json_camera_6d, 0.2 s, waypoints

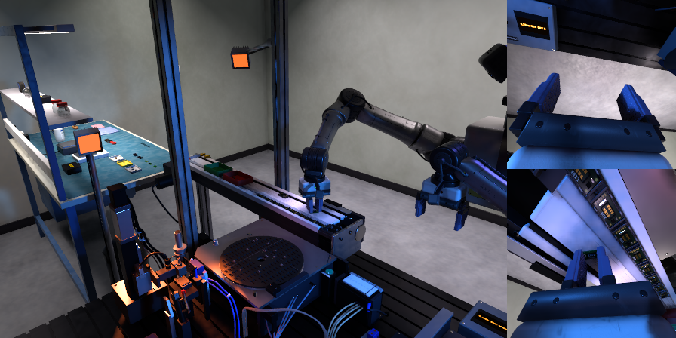R 205 129 1247, 4 93 37, -98 11 -15, 20. L 504 131 999, 4 93 37, -64 -26 72, 94. Base. Camera 771, -4 -93 -37
{"right": {"position": [0.205, 0.129, 1.247], "rotation": [0.179, 0.359, -0.916, -0.983, 0.107, -0.150], "gripper": 0.020}, "left": {"position": [0.504, 0.131, 0.999], "rotation": [-0.766, 0.268, -0.584, -0.641, -0.259, 0.722], "gripper": 0.094}, "base": [0.000, 0.000, 0.000]}

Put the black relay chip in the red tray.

{"right": {"position": [0.205, 0.130, 1.248], "rotation": [0.179, 0.359, -0.916, -0.983, 0.107, -0.150], "gripper": 0.017}, "left": {"position": [0.504, 0.131, 0.999], "rotation": [-0.766, 0.268, -0.584, -0.641, -0.259, 0.722], "gripper": 0.094}, "base": [0.000, 0.000, 0.000]}
